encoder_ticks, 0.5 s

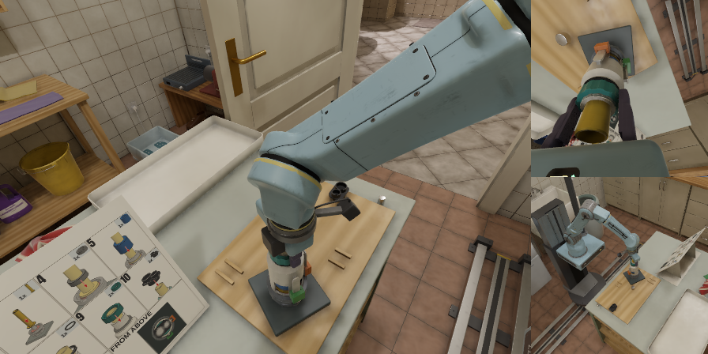R joints -2 32 15 102 -25 56 -61, 553 107 191, 0 0 -100, -92 38 0, 53. Torso joints 555. Camera 411 306 603, 50 -54 -68, -79 -61 -9
2028,2408,2214,3207,1762,2685,1352,53,555

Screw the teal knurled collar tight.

2003,2410,2185,3201,1784,2683,1455,44,555
